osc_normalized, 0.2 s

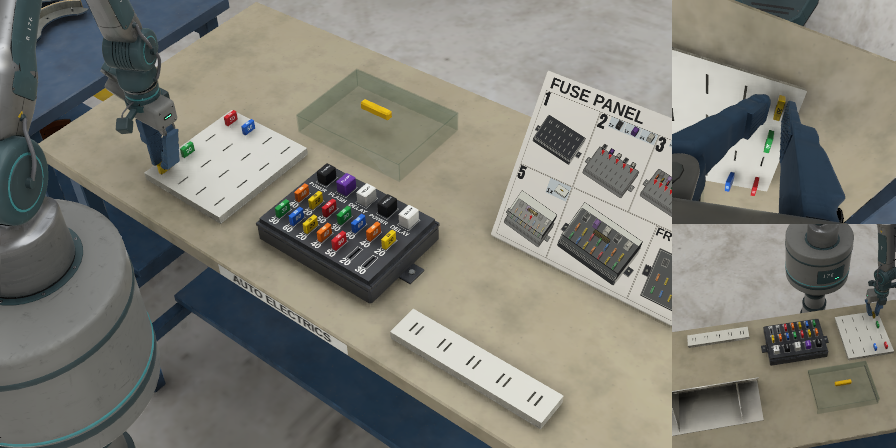R 445 101 48, -1 -1 -100, 18 98 -1, 19. Base. Camera -552 -984 1221, 59 41 -70, 50 -86 -8

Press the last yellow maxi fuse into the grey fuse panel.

[0.001, -0.007, -0.066, 0.000, 0.000, 0.000, 0.58, 0.000, 0.000, 0.000]
